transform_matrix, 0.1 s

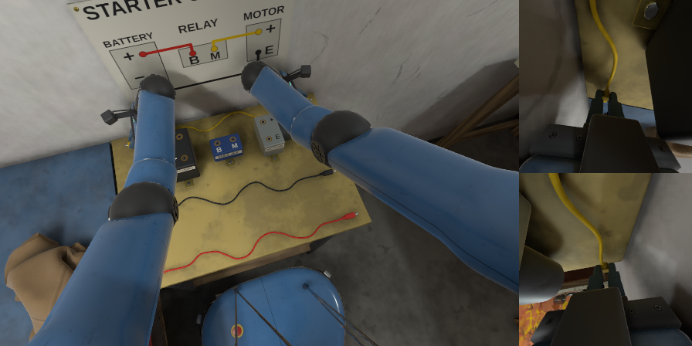R 651 -257 34, 5 -69 -73, 100 4 3, 13. L 660 244 33, 7 52 -85, -100 5 -5, 13. Base. Camera 174 52 767, 36 -14 -92, -31 -95 2
right matrix: -0.008 0.999 0.051 0.651 0.726 0.041 -0.687 -0.257 -0.688 0.032 -0.725 0.034; gripper: 0.013
left matrix: -0.018 -0.997 0.069 0.660 -0.850 0.052 0.524 0.244 -0.526 -0.050 -0.849 0.033; gripper: 0.013
base: 0.000 0.000 0.000

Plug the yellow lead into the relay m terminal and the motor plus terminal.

right matrix: -0.007 0.999 0.052 0.651 0.727 0.041 -0.686 -0.257 -0.687 0.034 -0.726 0.060; gripper: 0.000
left matrix: -0.016 -0.997 0.070 0.659 -0.851 0.051 0.523 0.244 -0.525 -0.051 -0.849 0.059; gripper: 0.000
